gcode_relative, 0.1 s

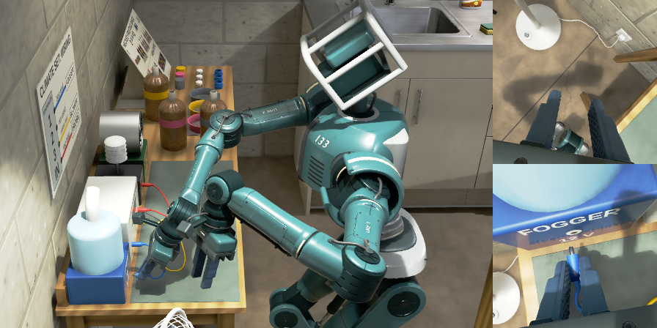R 559 121 48, 50 0 -86, 0 -100 0, 11. L 405 384 251, 23 13 -97, 49 -87 0, 30. Base. Camera 378 1468 1162, -5 -86 -51, -100 4 2

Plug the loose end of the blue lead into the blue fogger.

T1 G91 G1 X0.0 Y0.0 Z0.0 A0.0 B0.0 C0.0 S0.5
